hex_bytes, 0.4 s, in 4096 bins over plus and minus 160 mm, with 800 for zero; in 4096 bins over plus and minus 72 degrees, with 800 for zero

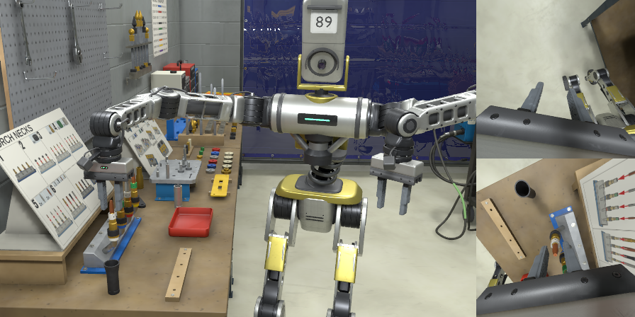R -314 453 1085, 0 100 0, -99 0 16, 29. L 380 436 1054, 0 100 0, -72 0 69, 47. Base. Camera 618, 0 29 96, 100 -1 0

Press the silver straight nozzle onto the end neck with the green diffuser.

71D7955828108476E7984800800800800800800920800800800
